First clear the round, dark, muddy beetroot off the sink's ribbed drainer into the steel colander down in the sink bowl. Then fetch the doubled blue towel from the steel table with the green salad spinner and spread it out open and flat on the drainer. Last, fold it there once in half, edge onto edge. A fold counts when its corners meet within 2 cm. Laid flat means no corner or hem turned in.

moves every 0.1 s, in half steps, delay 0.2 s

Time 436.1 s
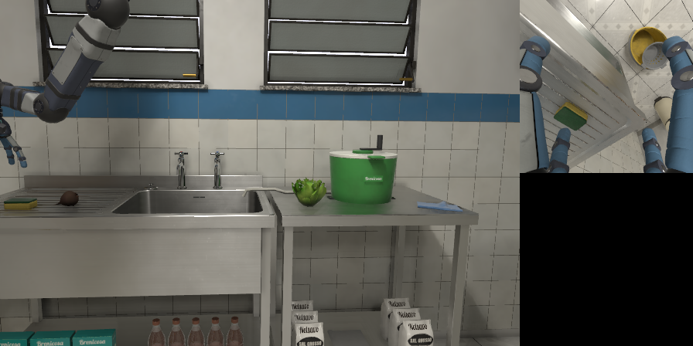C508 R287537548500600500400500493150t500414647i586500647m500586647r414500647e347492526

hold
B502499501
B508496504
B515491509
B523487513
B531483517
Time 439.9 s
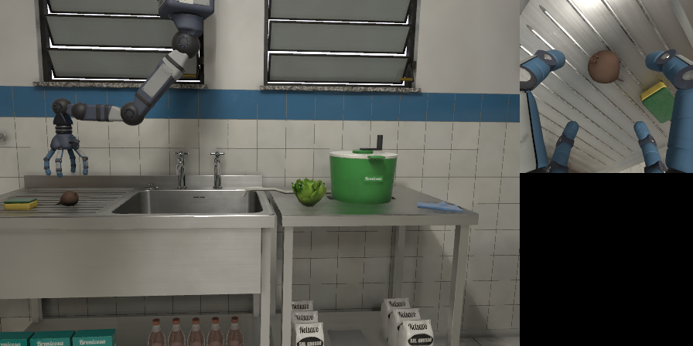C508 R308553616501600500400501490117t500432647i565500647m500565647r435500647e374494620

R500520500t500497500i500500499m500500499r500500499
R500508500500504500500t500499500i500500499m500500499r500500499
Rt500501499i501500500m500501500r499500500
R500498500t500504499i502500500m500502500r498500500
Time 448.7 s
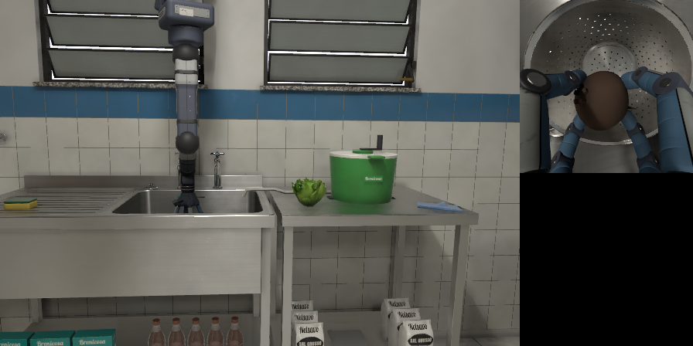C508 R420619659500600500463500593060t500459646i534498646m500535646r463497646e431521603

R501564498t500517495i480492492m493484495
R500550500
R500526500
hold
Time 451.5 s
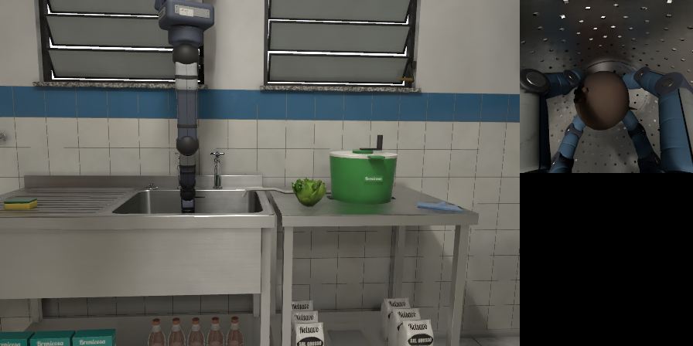C508 R420643659500600500463500593064t500458646i536500646m501537646r461497646e427524623

Rt500493500i509500500m499509500r492501500
Rt500489500i517500500m499515500r487502500
Rt500493500i513500500r490502500
Rt500497500i507500500m500507500r495502500
Rt500501500
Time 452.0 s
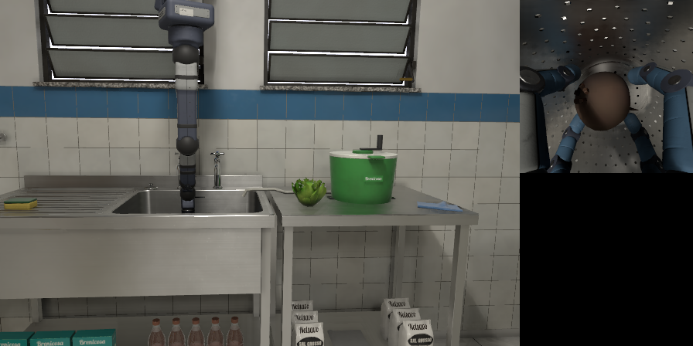C508 R420643658500600500463500593082t500449646i546500646m500547646r452498646e427524623

R502496501500502500500
R502468501499510502500
R502436501497518501500t500501500
R502414496498524499500
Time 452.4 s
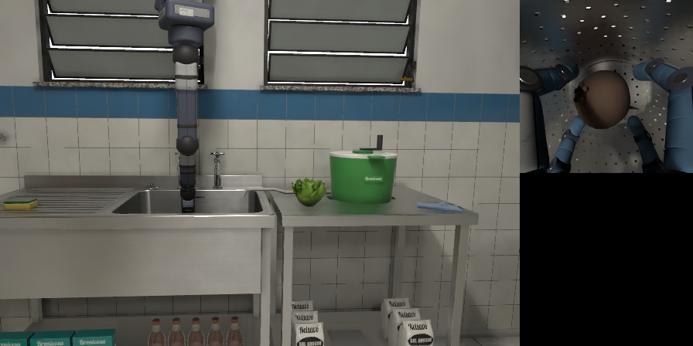C508 R420642659500600500465500594087t500449646i550500646m500551646r450500646e427524623

R502406501500530500500
R503412497500532500500
R505422498500532500500
R503430497500532500500
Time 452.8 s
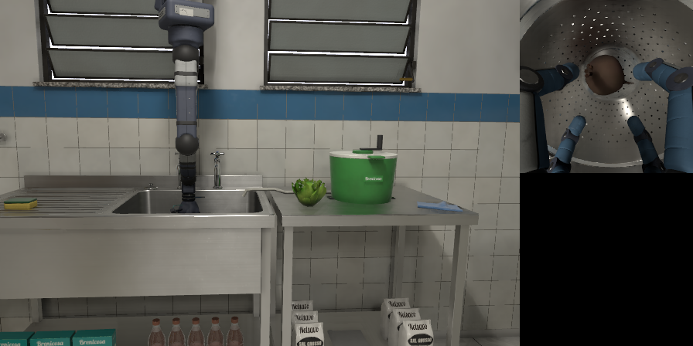C508 R420624658500600499483500599086t500449646i550500646m500551646r450500646e430522607

R503432497500532500500
R503434499498532499500
R504434500498532499500
R504434500500534500500
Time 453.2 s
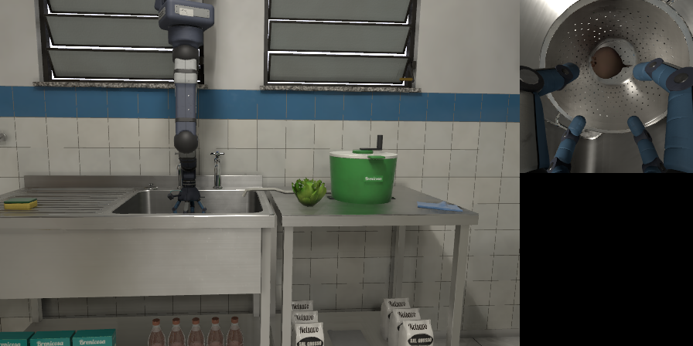C508 R421608658500600500507500600086t500449646i550500646m500551646r450500646e431520598

R503434497500534500500
R503434497504532500500
R505434498506532500500
R505436498502532501500
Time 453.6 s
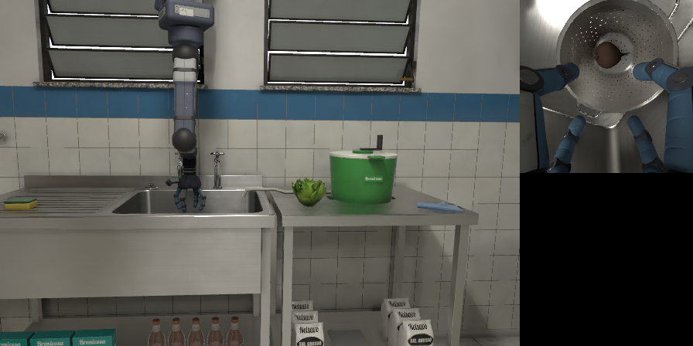C508 R422594658500600500530500595086t500449646i550500646m500551646r450500646e430518593

R502438501494530500500
R503444499494528500500
R503450499496526500500
R503468499498516499500
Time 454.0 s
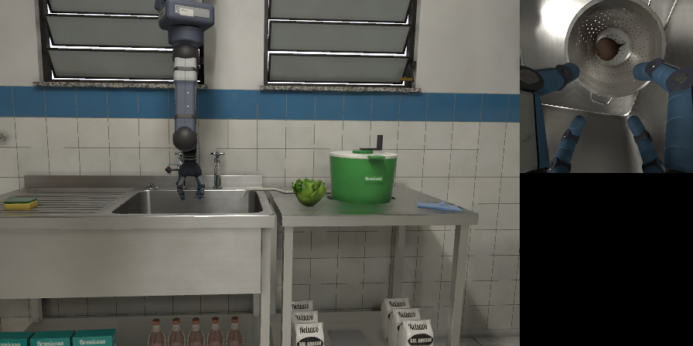C508 R423581657500600500551500586086t500449646i550500646m500551646r450500646e431517590

hold
hold
hold
R500500500
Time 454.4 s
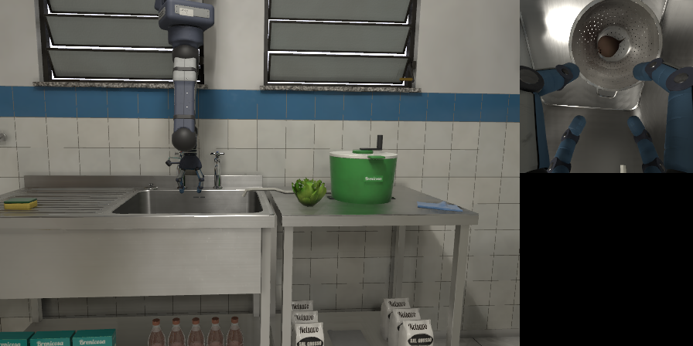C508 R423575657500600499559500581086t500449646i550500646m500551646r450500646e431517591

R501494498e501492498
R500480500e501480498
R500466500e500466500
R499454502e500458500
R500446500e500456500
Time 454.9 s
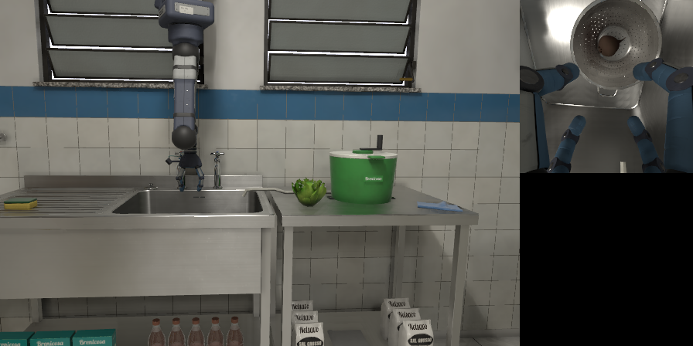C508 R423572657500600499559500581086t500449646i550500646m500551646r450500646e431516591

R500448500e500458500
R500454500e500458500
R500460500e500458500
R500462500e500458500
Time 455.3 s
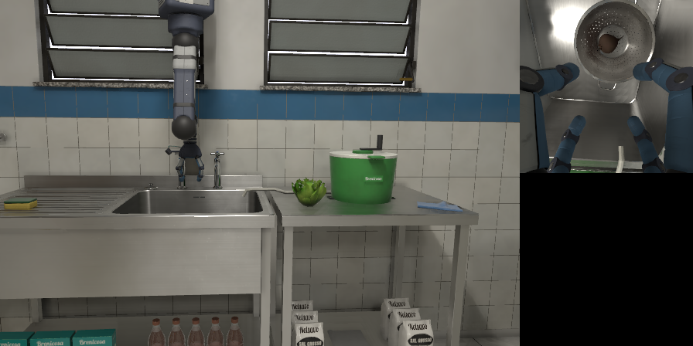C508 R423561657500600499559500581086t500449646i550500646m500551646r450500646e431507591

R500460500e500458500
R500456500e500458500
R500458500e500458500
R500462500e501458498
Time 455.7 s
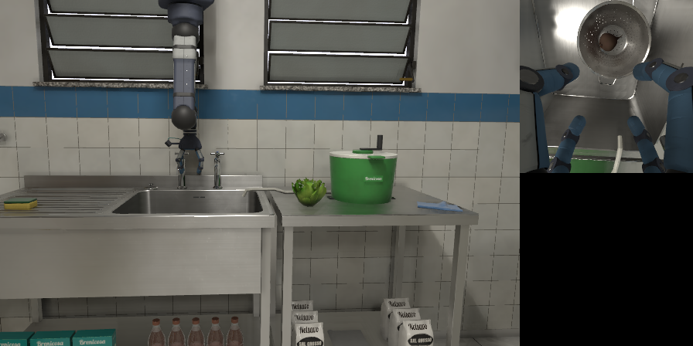C508 R423553657500600499559500581086t500449646i550500646m500551646r450500646e431498591

R500468500e501458498
R500482500e501468498
R500494500
hold
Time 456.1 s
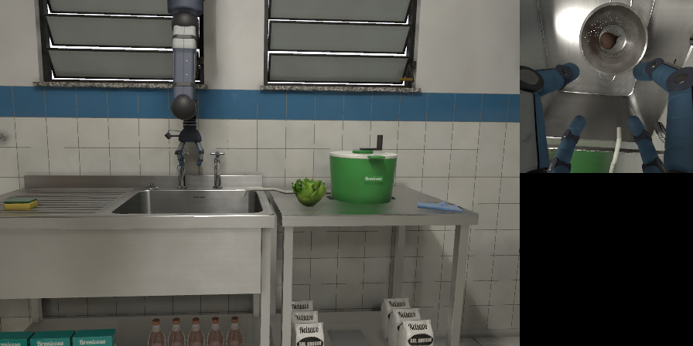C508 R423545657500600499559501581086t500449646i550500646m500551646r450500646e431489591

hold
hold
hold
B498498498
B493494491
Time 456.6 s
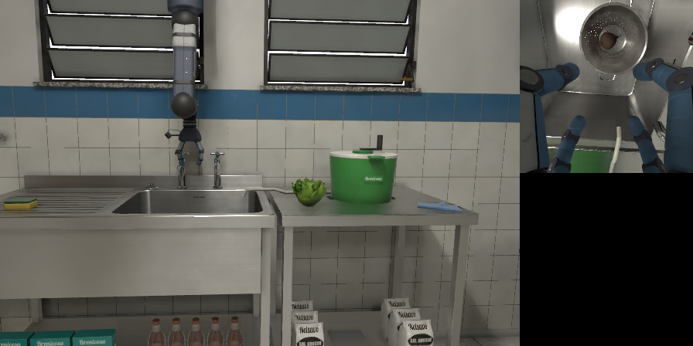C508 R423545657500600499559500581086t500449646i550500646m500551646r450500646e431487591

B485488482
B477481472
B469474463
B462469455
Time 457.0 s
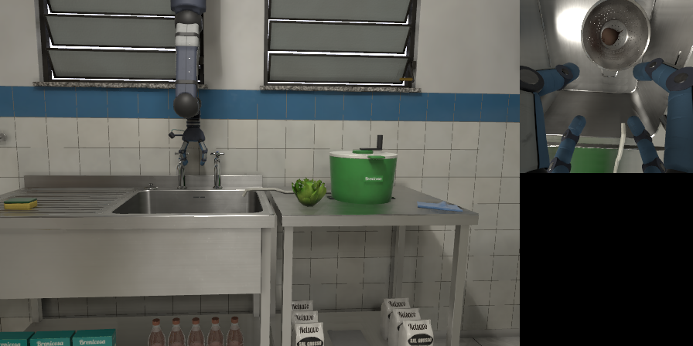C508 R429545655500600499562500579086t500449646i550500646m500551646r450500646e433487590

B456465448
B451462443
B448460439
B446459437
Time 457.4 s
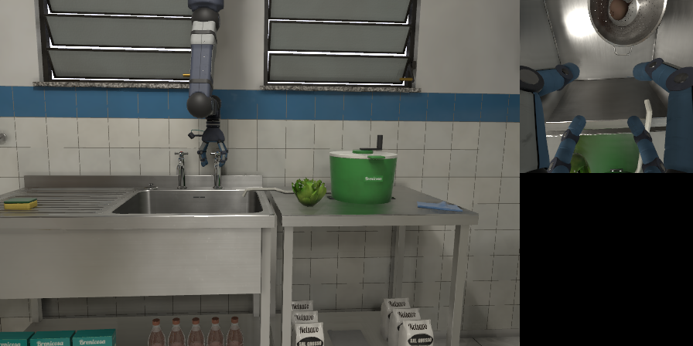C508 R453545645500600499572501569086t500449646i550500646m500551646r450500646e447487581

B446458436
B446459437
B448460439
B452463443
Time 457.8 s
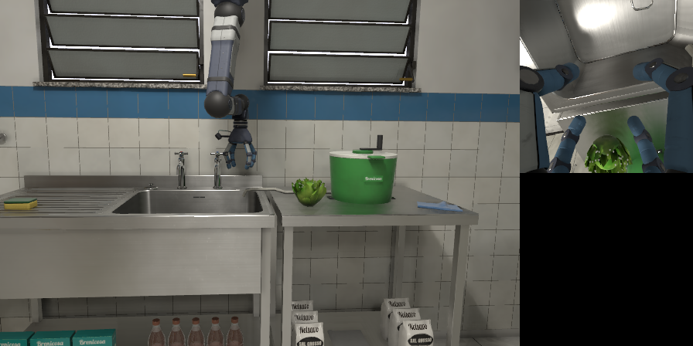C508 R487545624500600499585501552086t500449646i550500646m500551646r450500646e469487560

B457466448
B462470455
B468475463
B476481471
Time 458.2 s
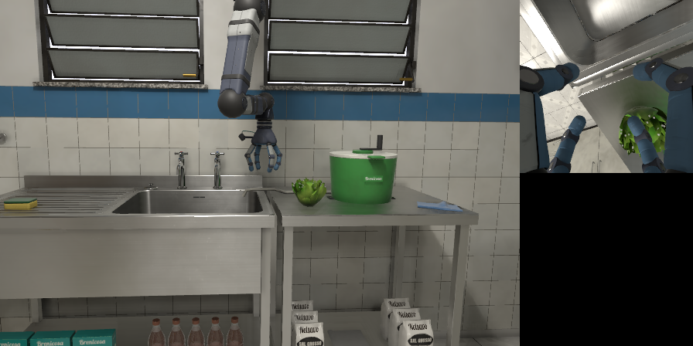C508 R508545604500600499592501539086t500449646i550500646m500551646r450500646e480487544

B485487480
B493493490
B499493494
B502485487
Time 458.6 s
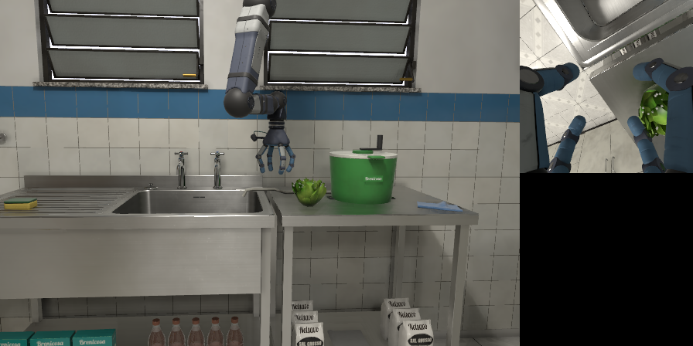C508 R515545595500600499594501533086t500449646i550500646m500551646r450500646e483487537

B503471473
B504457461
B505446452
B505440445
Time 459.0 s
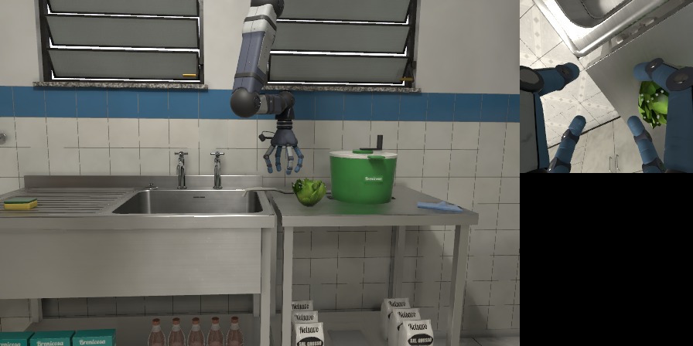C508 R525545594500600499596500527086t500449646i550500646m500551646r450500646e488487537

B504437442
B504438443
B504443448
B504452455
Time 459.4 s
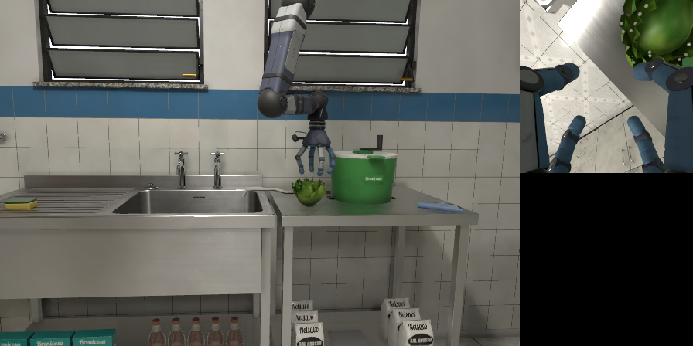C508 R555545587500600500599500512086t500449646i550500646m500551646r450500646e509487537

B503462465
B502475477
B502489489
B505496493
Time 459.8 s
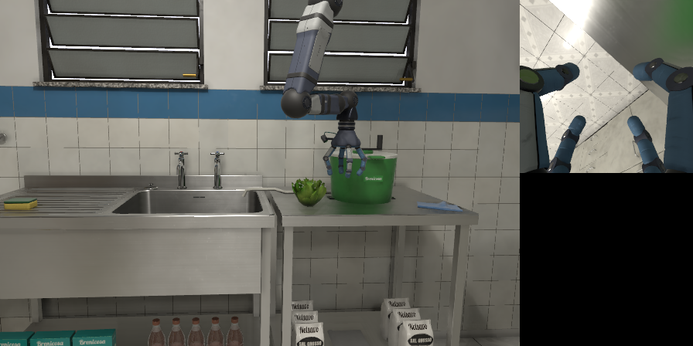C508 R577545579499600500600501499086t500449646i550500646m500551646r450500646e527487535

B513493488
B523484478
B533476467
B541470459
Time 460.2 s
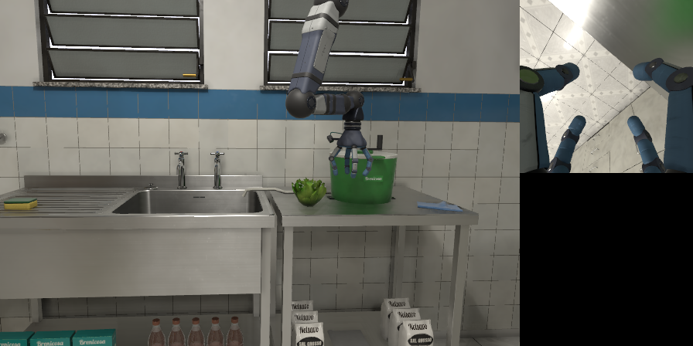C508 R582545579499600500600501496086t500449646i550500646m500551646r450500646e531487536

B547465453
B551462449
B553460446
B553460446
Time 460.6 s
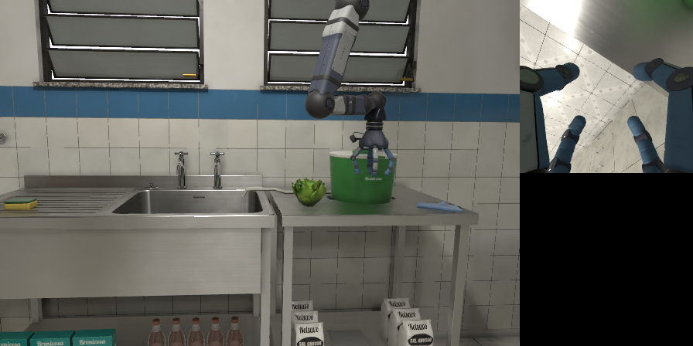C508 R605545585500600500599500483086t500449646i550500646m500551646r450500646e547487547

B551462448
B547465452
B541470458
B534475465
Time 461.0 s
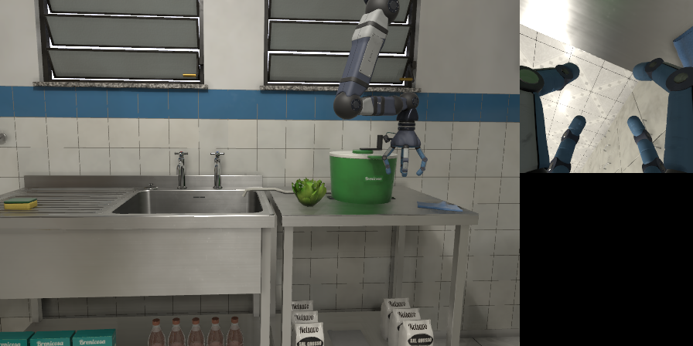C508 R635545588499600500595501468086t500449646i550500646m500551646r450500646e571487560

B525482474
B516489484
hold
hold
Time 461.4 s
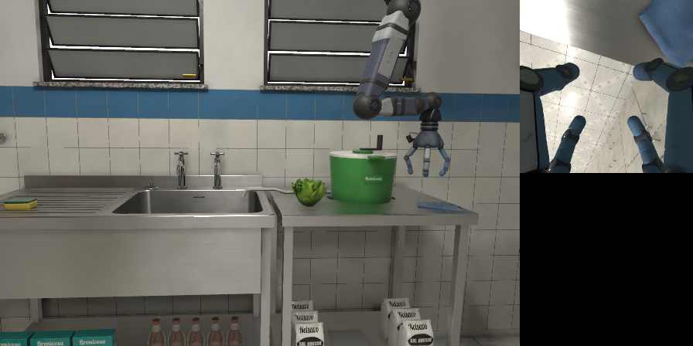C508 R653545587499600500591501459086t500449646i550500646m500551646r450500646e589487566

hold
hold
hold
Rm500499501
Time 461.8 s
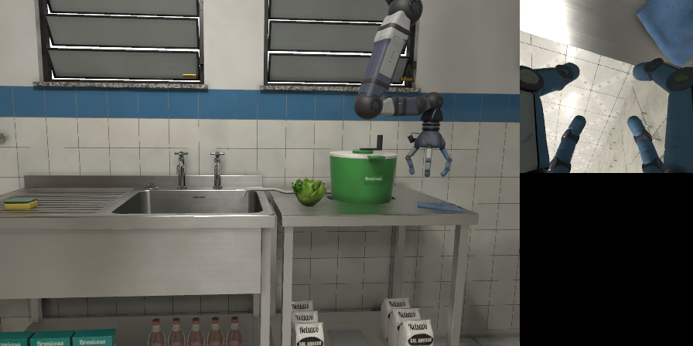C508 R653545587499600500591500459086t500449646i550500646m500551646r450500646e590487566

Rt500498501i505500501m500502501r495500501
Rt500489503i521500501m500511503r479500502
Rt500479503i542500496m500524502r461500498
Rt500470499i551500488m500528500r445500484
Rt500478498i539500487m500525497r461500487
Rt500486498i524500487r478500489
Rt500492498i514500490r490500493
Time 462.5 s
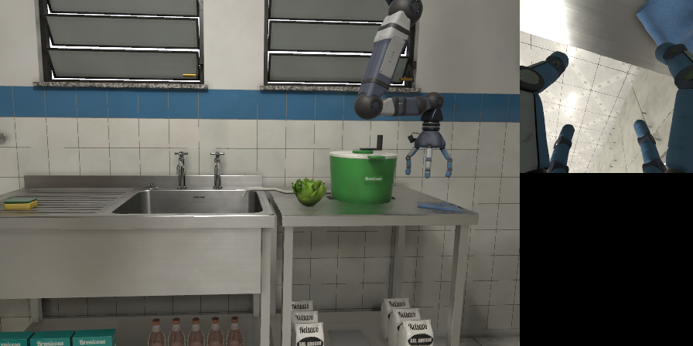C508 R653545587499600500591500459126t500429649i587500645m501571649r414500646e590487566

Rr494500495
Rt500499499r491500492
R506502507t500507500m500496500r494500494
R523508522t500511500m500493500
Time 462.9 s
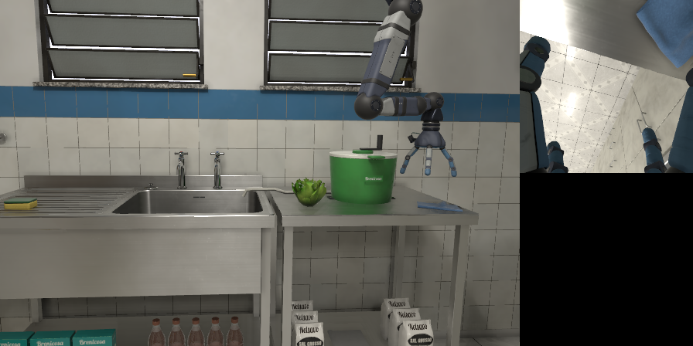C508 R653545587499600500591500459150t500413646i613500631m500586646r392500635e590487566

R539514537501500498500t500512500m500490500
R546516545501498498500t500510500m500489500
R545516544t500508500m500489500
R546516545m500489500
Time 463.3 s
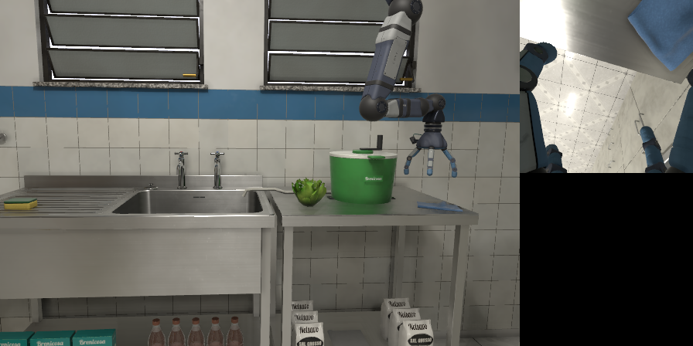C508 R658546591500600500591500459139t500423647i614500629m500579646r390500633e596489566

R545516544t500505500m500489500
R545514544t500505500m500488500
R545514544t500506500m500488500
R544516546502498501500t500507500m500488500
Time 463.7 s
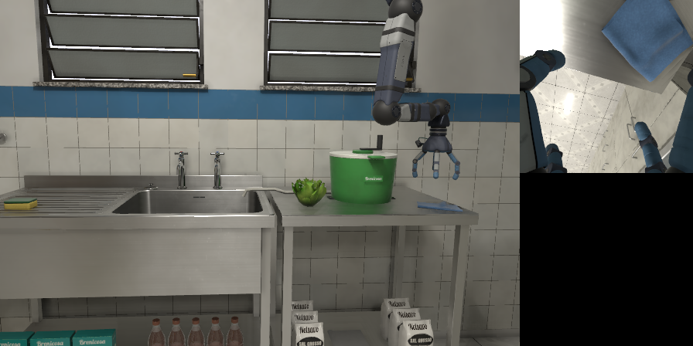C508 R667550601500600500591500460118t500432647i614500629m500566646r390500633e608492570

R545516544t500508500m500488500
R545516544t500508500m500488500
R545520544t500508500m500488500
R541526543t500508500m500488500
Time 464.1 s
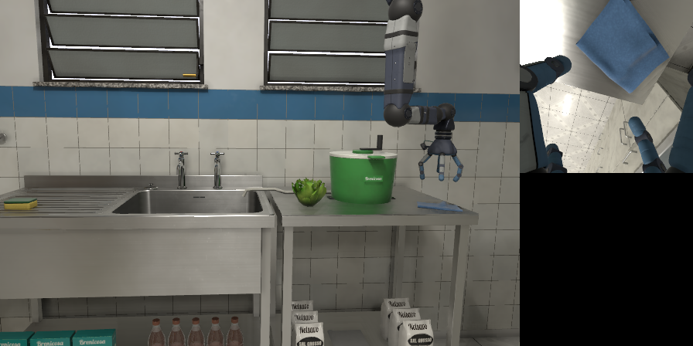C508 R677554610499600500592501460096t500440647i614500629m500552646r390500633e620493576

R537534537501498498500t500508500m500488500
R533542531t500509500m500488500
R528546527502500496500t500510500m500490500
R522544524501500498500t500511500m500495500
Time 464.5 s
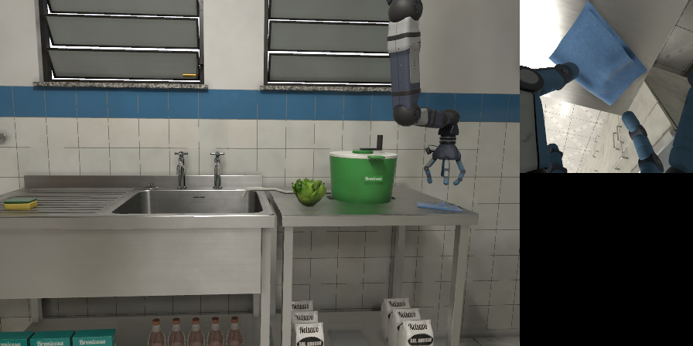C508 R686559619500600500592500461072t500450647i614500629m500538646r390500633e630492582

R515534517t500511500m500496500
R510518508500500500500t500511500
Rt500501500m500497500
Rt500505498i498500502m500490497r497500497
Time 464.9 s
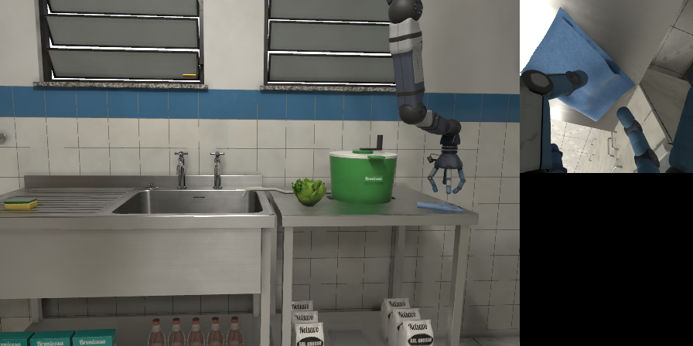C508 R691568624500600500592500461051t500463647i614500629m500529647r390500633e637491587

R500498500t500502500i500500499m499500500r495500496
Rt500505500
R500502500
R500520500t500502499i502500498m500496499r497500498
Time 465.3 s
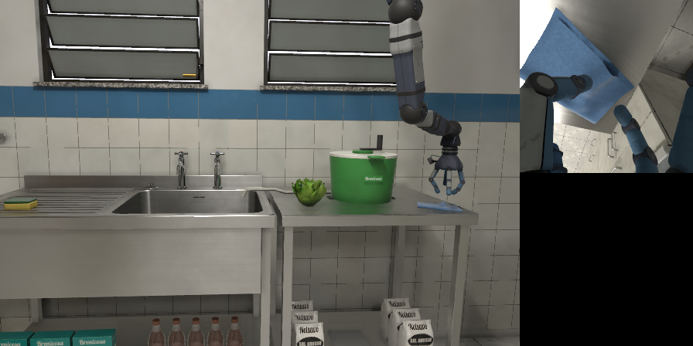C508 R691569624500600500592500461038t500469646i614500630m500523645r390500634e637490588

R501544503t500501500i504500496m500501500r498500498
R501550503501500503500i504500496
R501544503
R502526501
